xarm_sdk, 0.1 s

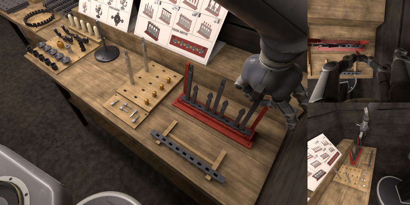R 584 -381 246, 29 -11 -95, -21 -98 5, 7, tips 0 -16 175, 30 108 170, 0 15 177, -30 95 176. Base. Camera 170 -303 668, 52 33 -79, 47 -88 -6
arm.set_servo_cartesian([584.1, -381.1, 246.0, 177.1, -17.8, -11.1])
arm.set_gripper_position(40)
arm.move_thumb(0.0, -16.0, 175.1)
arm.move_index(30.3, 107.8, 170.5)
arm.move_middle(0.0, 14.5, 177.3)
arm.move_ring(-30.3, 94.8, 175.9)
base.move(0.0, 0.0, 0.0)

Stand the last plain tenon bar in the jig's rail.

arm.set_servo_cartesian([606.1, -390.1, 234.9, 176.7, -18.2, -11.1])
arm.set_gripper_position(0)
arm.move_thumb(0.0, 6.5, 164.1)
arm.move_index(30.3, 107.9, 170.4)
arm.move_middle(0.0, -20.0, 158.3)
arm.move_ring(-30.3, 95.7, 175.9)
base.move(0.1, 0.0, 0.0)
